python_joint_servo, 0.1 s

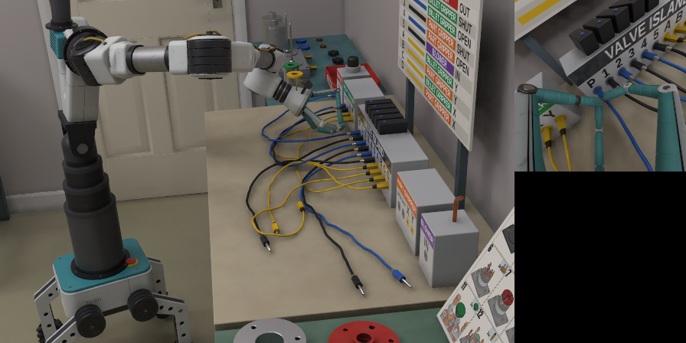R joints 117 59 -124 110 -150 76 70, 697 -445 64, 70 -52 -49, -66 -21 -72, 8, tips 0 -3 160, 13 5 169, -14 5 169. Torso joints 252. Base. Camera -242 -2065 877, 33 83 -45, 91 -40 -6
arm.servo_j([2.047, 1.032, -2.163, 1.913, -2.612, 1.319, 1.217])
arm.gripper.move(0.008)
arm.move_thumb(0.000, -0.003, 0.160)
arm.move_index(0.013, 0.005, 0.169)
arm.move_middle(-0.014, 0.005, 0.169)
torso.move(0.252)
base.move(0.000, 0.000, 0.000)

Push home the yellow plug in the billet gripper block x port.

arm.servo_j([2.133, 1.065, -2.171, 2.027, -2.569, 1.403, 1.205])
arm.gripper.move(0.024)
arm.move_thumb(0.000, -0.017, 0.166)
arm.move_index(0.018, 0.010, 0.168)
arm.move_middle(-0.018, 0.009, 0.168)
torso.move(0.249)
